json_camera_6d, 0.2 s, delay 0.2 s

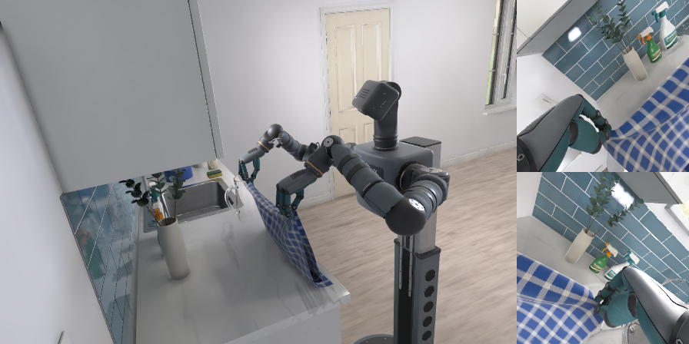R -41 33 1224, -6 96 28, -97 1 -25, 0, tips 15 34 124, 21 48 125, 2 47 126, -12 47 122, -28 49 109. L 84 115 870, -5 95 30, 99 0 17, 0, tips 16 -39 123, 21 -47 124, 8 -48 125, -13 -47 122, -27 -49 109. Camera 673, -13 -94 -32
{"right": {"position": [-0.041, 0.033, 1.224], "rotation": [0.239, 0.287, -0.928, -0.969, 0.015, -0.245], "gripper": 0.000, "thumb": [0.015, 0.034, 0.124], "index": [0.021, 0.048, 0.125], "middle": [0.002, 0.047, 0.126], "ring": [-0.012, 0.047, 0.122], "little": [-0.028, 0.049, 0.109]}, "left": {"position": [0.084, 0.115, 0.870], "rotation": [-0.165, -0.300, 0.939, 0.985, -0.004, 0.172], "gripper": 0.000, "thumb": [0.016, -0.039, 0.123], "index": [0.021, -0.047, 0.124], "middle": [0.008, -0.048, 0.125], "ring": [-0.013, -0.047, 0.122], "little": [-0.027, -0.049, 0.109]}}

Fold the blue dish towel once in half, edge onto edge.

{"right": {"position": [-0.006, -0.031, 1.218], "rotation": [0.253, 0.282, -0.925, -0.963, -0.023, -0.270], "gripper": 0.000, "thumb": [0.019, 0.069, 0.107], "index": [0.018, 0.028, 0.114], "middle": [0.005, 0.037, 0.120], "ring": [-0.012, 0.048, 0.122], "little": [-0.028, 0.050, 0.109]}, "left": {"position": [0.117, 0.045, 0.864], "rotation": [-0.133, -0.310, 0.941, 0.987, 0.042, 0.154], "gripper": 0.000, "thumb": [0.019, -0.069, 0.107], "index": [0.018, -0.028, 0.115], "middle": [0.005, -0.039, 0.119], "ring": [-0.013, -0.047, 0.122], "little": [-0.027, -0.049, 0.109]}}
